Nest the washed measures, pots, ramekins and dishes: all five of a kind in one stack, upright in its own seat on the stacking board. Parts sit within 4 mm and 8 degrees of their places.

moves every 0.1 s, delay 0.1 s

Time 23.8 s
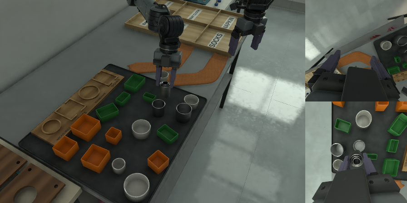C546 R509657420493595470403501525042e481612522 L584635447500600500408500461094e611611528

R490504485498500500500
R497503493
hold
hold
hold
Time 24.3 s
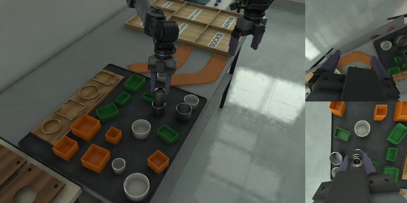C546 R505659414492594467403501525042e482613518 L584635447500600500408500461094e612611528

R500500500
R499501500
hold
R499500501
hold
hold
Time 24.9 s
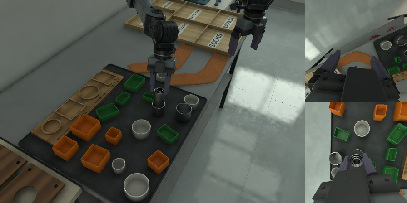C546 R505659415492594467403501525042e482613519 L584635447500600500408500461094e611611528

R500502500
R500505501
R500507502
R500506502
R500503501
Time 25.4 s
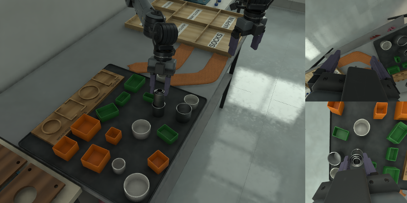C546 R505661415492594467403501525042e480612519 L584635447500600500408500461094e611611528

R500501501
R500501499502500500500
R499501498505500499500
R499502497506500499500
R499504497507500498500
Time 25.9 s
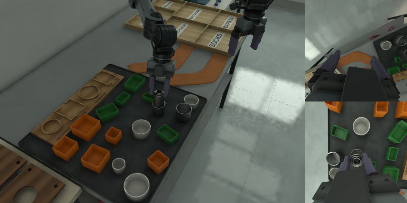C546 R504662415493596471403500525042e484613518 L584635447500600500408500461094e611611528

R498503498507500498500
R500504498506500499500
R500509499503500500500
R499515499
R499518500
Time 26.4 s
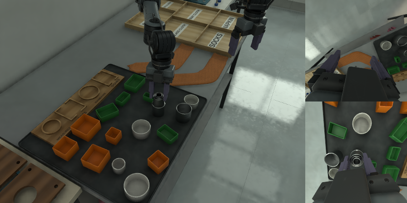C546 R504666414495598481403500525042e494615513 L584635447500600500408500461094e612611528

R499517500
R500512500
R500507499
R501503499
hold
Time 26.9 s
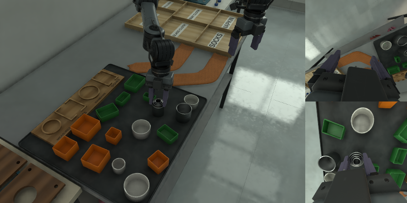C546 R504674414495598481403500525042e491615513 L584635447500600500408500461094e611611528

hold
hold
R499500500500500500519
hold
hold
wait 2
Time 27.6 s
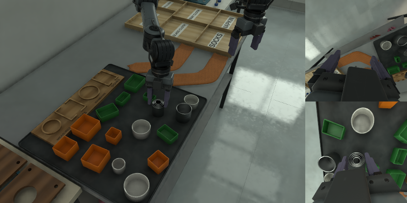C546 R504674414495598480403500525060e491615513 L584635447500600500408500461094e611611528

hold
R501502500
R501505500
R500505500
hold
hold
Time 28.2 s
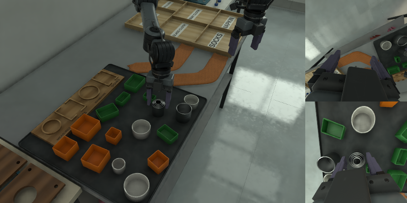C546 R504675414495598481403500525061e491615513 L584635447500600500408500461094e611611528

R500500500
hold
R500500500500500500483
hold
hold
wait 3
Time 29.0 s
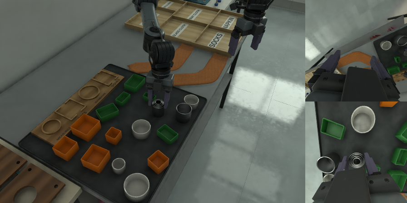C546 R504675414495598480403500525050e491615513 L584635447500600500408500461094e611611528

R500494500500500500493
R500484500
R503472499
R509462498499500500500
R519463496497500501500
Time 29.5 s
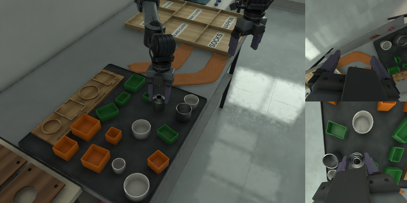C546 R505666414495598480403500525050e493615513 L584635447500600500408500461094e611611528

R531475493496500501500
R539486491495500501500
R542494490494500501500
R535500492495500501500
R523504495497500501500
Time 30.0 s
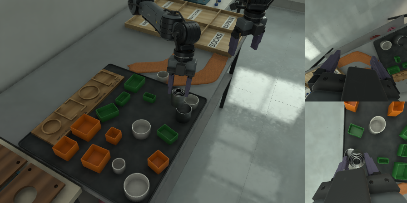C546 R524657410493596471403500525050e486614506 L584635447500600500408500461094e611611528

R512503496498500500500
R504502498
R501500500
hold
hold
R501503499499500500500
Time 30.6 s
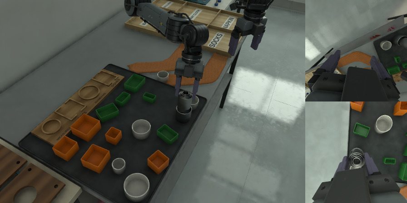C546 R528658408492595469403500525050e482613500 L584635447500600500408500461094e611611528

R501506499
R500507500499500501500
R500506500
R500503501
R501500502
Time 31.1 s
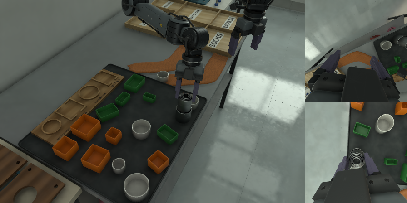C546 R528661408491594468403500525050e480612499 L584635447500600500408500461094e611611528

R501501501502499499500
R500502499504500499500
R500503498505500499500
R500503498506500499500
R499503498506500498500
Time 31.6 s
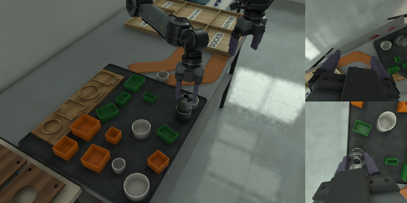C546 R529662408493596473403500524050e485614500 L584635447500600500408500461094e611611528

R499504498504500499500
R499509499502500500504
R499515500
R501518500
R502517500
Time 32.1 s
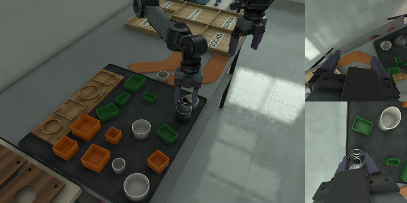C546 R528667408494598479403500524050e491615500 L584635447500600500408500461094e611611528

R501512499
R500506499
R500502500
R500500500
hold
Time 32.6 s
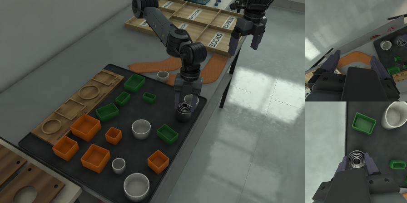C546 R529673407494598479403500524050e490615499 L584635447500600500408500461094e611611528

hold
R499500500500500500519
hold
hold
hold
hold
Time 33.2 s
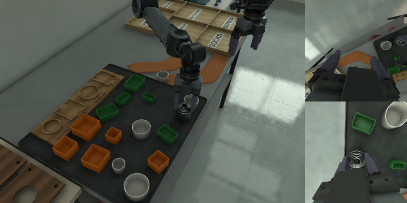C546 R528673407494598479403500524054e490615499 L584635447500600500408500461094e611611528

hold
hold
hold
R500504500501500499500
R500511501e501500497
R500512501501500500500
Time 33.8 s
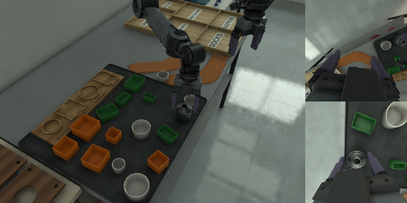C546 R529675407495598480403500524069e491615499 L584635447500600500408500461094e611611528

R499506500501500500500
hold
hold
R500500500500500500483
hold
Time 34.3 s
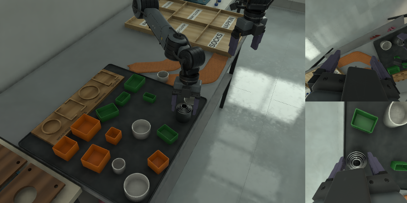C546 R528677408495598481403500524069e490615498 L584635447500600500408500461094e611611528

hold
hold
hold
hold
R498494500500500500493
R494484500
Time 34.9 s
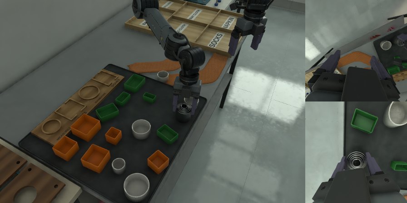C546 R528677408495598481403500524059e490615498 L584635447500600500408500461094e611611528

R483477497500501500504
R469475495500502500500
R457479494500503500500
R452485494500503500500
R450490494500503500500
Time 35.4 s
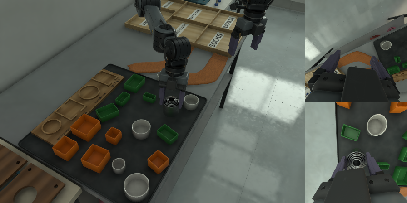C546 R513666406495598481404501528059e493615503 L584635447500600500408500461094e611611528

R450492494500503501500
R450494494500504501500
R449494492500504500500
R449494492500503500500
R448495494499503501500
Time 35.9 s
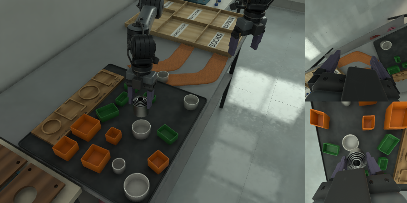C546 R485663402494598482406501533059e497615501 L584635447500600500408500461094e611611528

R446497494499503501500
R447498493500503500500
R449498492500503500500
R448498492500503501500
R447497493500503501500
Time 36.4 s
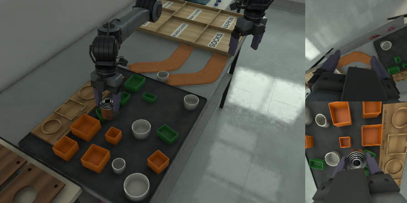C546 R456662398493598481408501539059e494614492 L584635447500600500408500461094e611611528

R447494493500504500500
R448495494500504500500
R449497494500503501500
R449500495500503501500e466484484
R449501494500503500500
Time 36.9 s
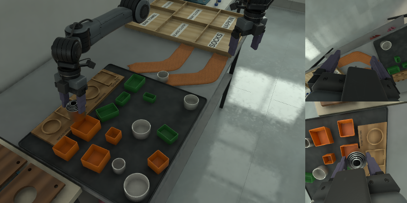C546 R427661394491598482410500544059e481609480 L584635447500600500408500461094e611611528

R451504494500503500500
R456509495499503500500
R466513497
R480514499500501501500
R491511500
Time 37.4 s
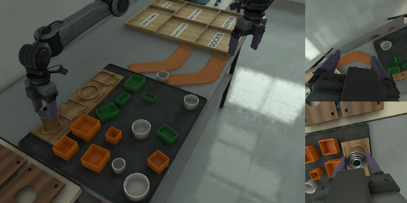C546 R404666392491598482413501548059e463597472 L584635447500600500408500461094e611611528

R498506500
hold
hold
hold
hold
R501503500
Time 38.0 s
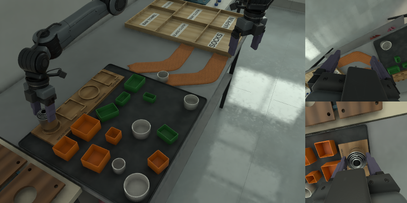C546 R403669392490598482413500549059e461596471 L584635447500600500408500461094e611611528

R501508499
R501509499
R501506499
R500505500
R500505500
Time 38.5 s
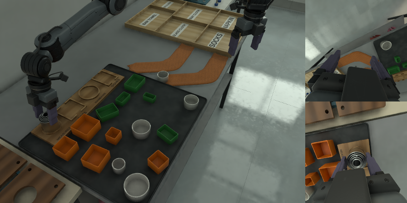C546 R403673392490598482413500549059e460595470 L584635447500600500408500461094e611611528

hold
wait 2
R500501499500500500514
R500501499500500500512
hold
hold
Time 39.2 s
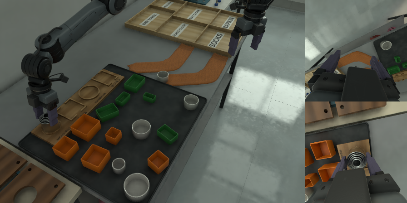C546 R403674392490598482413500549059e460595470 L584635447500600500408500461094e611611528

hold
hold
R500494500
R499483499
R505472499
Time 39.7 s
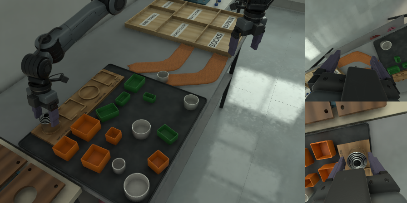C546 R403673391490598482413500549071e460595470 L584635447500600500408500461094e611611528

R515463498499500500500
R530469497498500501500
R543484493498500501500
R551497490498499501500
R552502490497499502500
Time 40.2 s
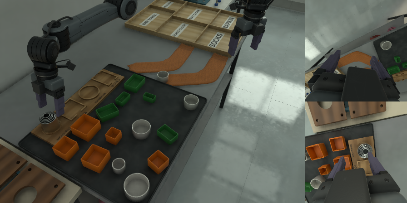C546 R415658390489597480413500549071e471603475 L584635447500600500408500461094e611611528

R551504491497500502500
R551505490497499501500
R551506489496499501500
R551509490496499502500
R547516493497499501500
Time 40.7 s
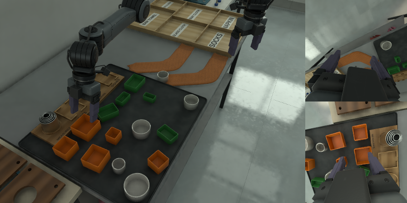C546 R444660384486595473412500547071e482610483 L584635447500600500408500461094e611611528

R540523493498500501500
R528525494498500501500
R514523497
R504516500
R501506500
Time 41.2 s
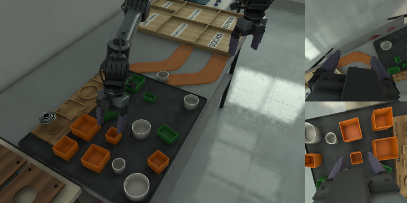C546 R462671381484594470412500547071e483611487 L584635447500600500408500461094e611611528

R500501500
hold
hold
R501505500500500500482
R502510499
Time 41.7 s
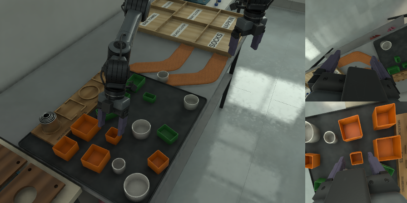C546 R462673381484594470412500547071e483611487 L584635447500600500408500461094e611611528

R501511499
R500510500
R499508500
R499506499
hold
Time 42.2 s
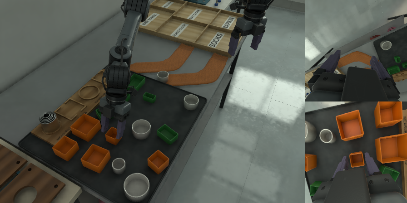C546 R463679381484594470412500547053e483611486 L584635447500600500408500461094e611611528

hold
R500500500
hold
R500500500500500500483
hold
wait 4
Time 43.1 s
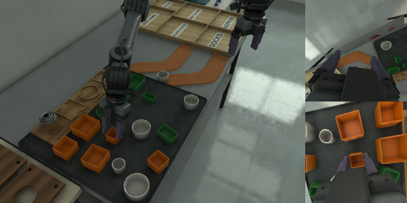C546 R463679381484594470412500547043e483610485 L584635447500600500408500461094e611611528

R500498500
R501489500
R505478498499501500492
R517472490497504499500
R529472482496506499500
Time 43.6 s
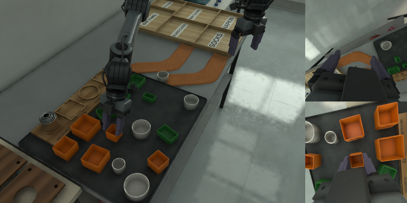C546 R464672380484593469412501548043e483611486 L584635447500600500408500461094e611611528

R538479475495508499500
R542487472494509499500
R544493471494509499500e505494477
R545496471493509499500e507492474
R541498472493509499500
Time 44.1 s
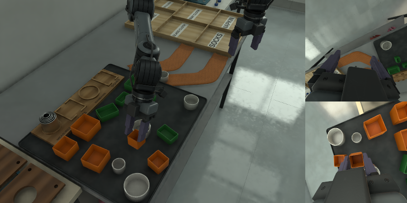C546 R487664366480590462421508561043e486609478 L584635447500600500408500461094e612611528

R537499475494508499500
R527502482496505499500
R516504489497503500500
R507503495
hold
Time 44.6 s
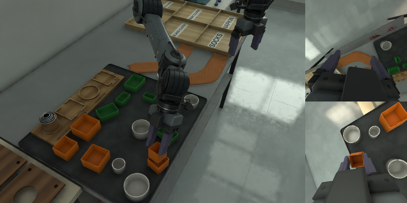C546 R502665355476587457429515569043e494605466 L584635447500600500408500461094e612611528

hold
hold
R500504501
R500508501
R500508501
R499507500
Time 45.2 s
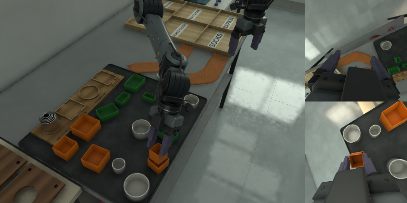C546 R502666356476587456429515568043e494605466 L584635447500600500408500461094e611611528

R500504502
R501502505501500500500
R501502504503500500500
R500502500504500500500
R500502497506501500500
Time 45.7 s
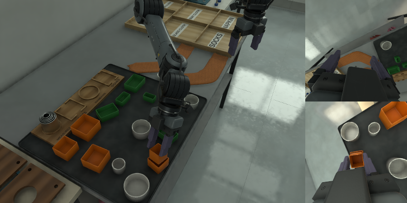C546 R502669357476588458429513569043e495605466 L584635447500600500408500461094e611611528

R500503497507500500500
R501503497507500500500
R500504498508500500500
R500503498507500500500
R500504498506500500500
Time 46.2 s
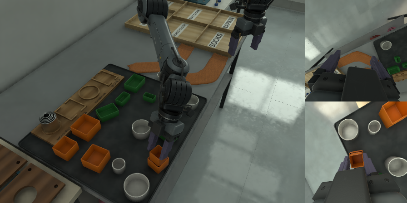C546 R502671356476592470429504570043e499600458 L584635447500600500408500461094e611611528

R500510498504500500500
R500516498
R500514499
R500508500
hold
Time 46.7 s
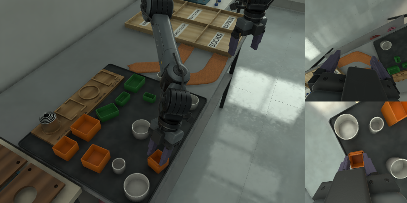C546 R502677355476594476429500570043e502595452 L584635447500600500408500461094e611611528

hold
hold
R500500500500500500519
hold
hold
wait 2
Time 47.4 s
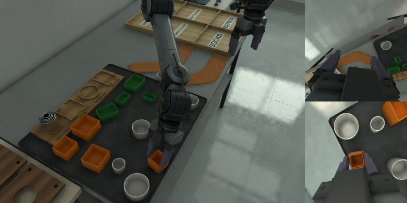C546 R502677355476594475429500570055e502595452 L584635447500600500408500461094e611611528

hold
R500501500
R501504501
R501506501
hold
R500501500500499500500
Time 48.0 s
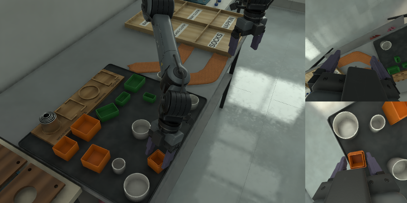C546 R502679355476594476429500570062e503595452 L584635447500600500408500461094e611611528

hold
hold
R500500500500500500483
hold
hold
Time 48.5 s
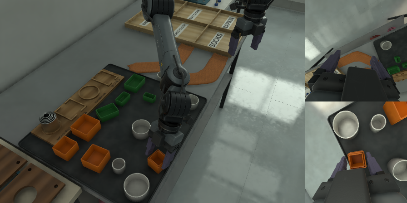C546 R502679355476594475428500570062e503595452 L584635447500600500408500461094e611611528

hold
hold
hold
R500498500500500500493
R499489500
R496478500
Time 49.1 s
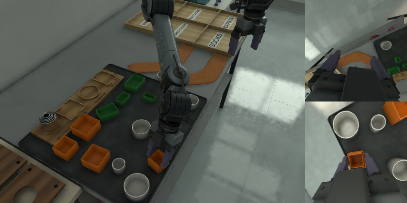C546 R502678355476594475428500570051e503595452 L584635447500600500408500461094e611611528

R482472503500499501500
R467472506500497502500
R455480509500496503500
R449489509500496503500
R449494508500495503500
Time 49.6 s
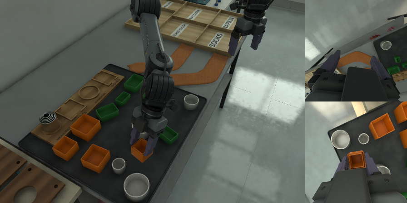C546 R487665358474593474425498566051e492601460 L584635447500600500408500461094e611611528

R449494506500495503500
R450496507500495503500
R450498508499495504500
R450500509499495504500
R450501509499496503500e478498509
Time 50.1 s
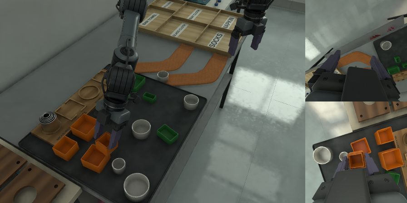C546 R458663362471591471419493559051e480602467 L584635447500600500408500461094e611611528

R449501508499496503500
R448501508499495503500
R451501508500495503500
R456501506500496503500
R469503503499497502500
